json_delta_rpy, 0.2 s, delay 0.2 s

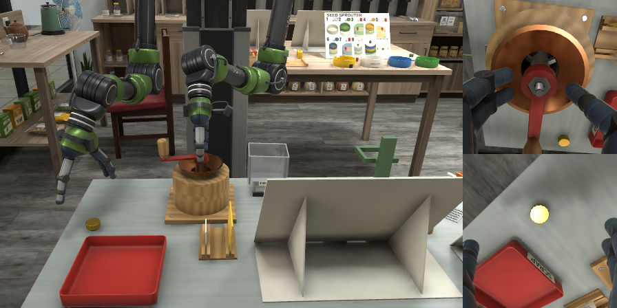R 558 -336 869, 0 0 -100, -82 57 0, 126, tips 0 -75 146, 12 74 147, -12 74 147. L 459 -57 909, -1 0 -100, 100 -1 -1, 54, tips 0 36 145, 12 -35 147, -12 -35 147. Base. Camera 1419 -36 1356, -90 6 -43, 6 100 1

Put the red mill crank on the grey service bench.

{"left": {"position": {"x": 0.4, "y": -0.4, "z": -0.6}}}
